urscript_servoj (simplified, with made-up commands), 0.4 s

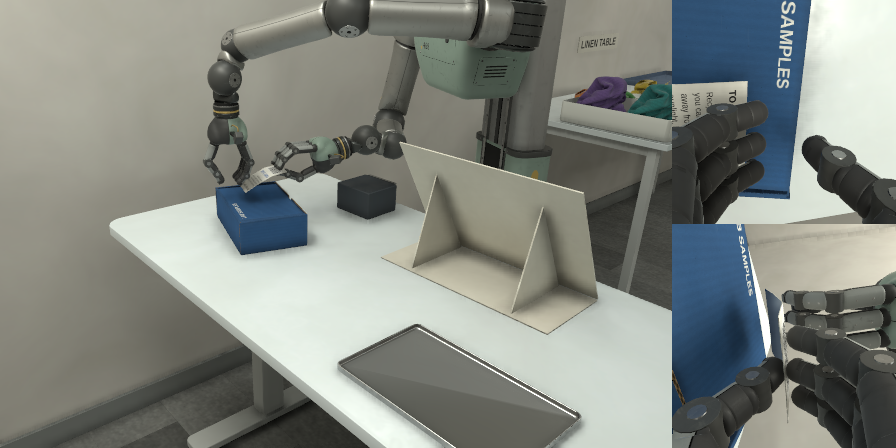R joints 7 17 -69 112 67 -27 -2, 522 -21 899, 97 7 -22, 23 -1 97, 0, tips 0 -7 146, 23 11 147, 0 9 145, -23 11 147. L joints 96 -11 -127 44 -65 31 -26, 653 -8 892, 0 -1 -100, 100 8 0, 23, tips 0 21 145, 23 -19 147, 0 -20 147, -23 -20 147. Torso joints 744. Base. Camera 837 1413 1361, -28 -88 -38, -95 30 2
right: servoj([0.1167, 0.2901, -1.2095, 1.9543, 1.1779, -0.4758, -0.0313])
right: rq_move(255)
right: set_thumb([0.000, -0.007, 0.146])
right: set_index([0.023, 0.011, 0.147])
right: set_middle([0.000, 0.009, 0.145])
right: set_ring([-0.023, 0.011, 0.147])
left: servoj([1.6772, -0.1840, -2.2225, 0.7602, -1.1378, 0.5456, -0.4542])
left: rq_move(208)
left: set_thumb([0.000, 0.021, 0.145])
left: set_index([0.023, -0.019, 0.147])
left: set_middle([0.000, -0.020, 0.147])
left: set_ring([-0.023, -0.020, 0.147])
set_torso([0.744])
set_base([0.000, 0.000, 0.0000])

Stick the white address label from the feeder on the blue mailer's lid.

right: servoj([0.1623, 0.2824, -1.1944, 1.9082, 1.1428, -0.5074, 0.0138])
right: set_thumb([0.000, -0.006, 0.145])
right: set_middle([0.000, 0.003, 0.145])
left: servoj([1.6764, -0.1840, -2.2227, 0.7599, -1.1378, 0.5452, -0.4540])
left: rq_move(207)
left: set_thumb([0.000, 0.022, 0.145])
left: set_index([0.023, -0.020, 0.146])
set_base([0.000, 0.000, 0.0001])
